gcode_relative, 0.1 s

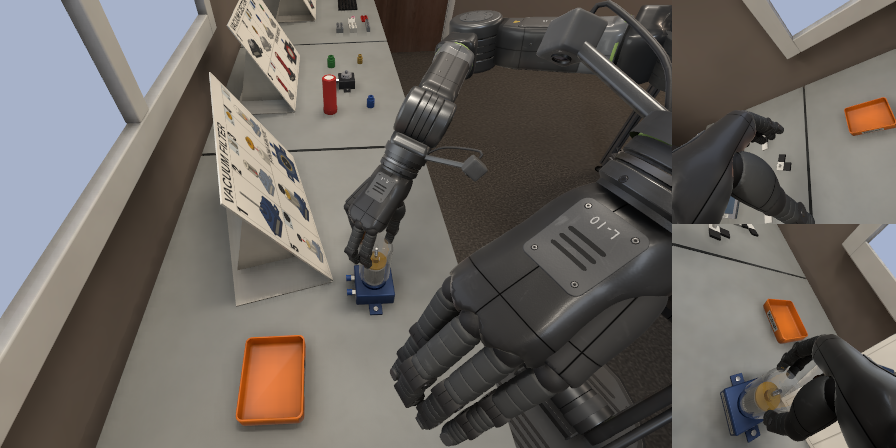R 510 -271 979, 0 0 -100, 94 34 0, 49, tips 15 15 125, 24 79 126, 6 79 125, -10 42 56, -22 42 51. L 583 -15 1201, 0 0 -100, -100 0 0, 96, tips 15 12 123, 21 -106 124, 4 -106 125, -13 -107 122, -28 -104 102. Camera 716 47 1457, -26 -62 -74, -91 42 -3

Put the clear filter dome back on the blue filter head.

T1 G91 G1 X0.1 Y0.1 Z-0.8 A0.0 B0.0 C0.0 S33.9
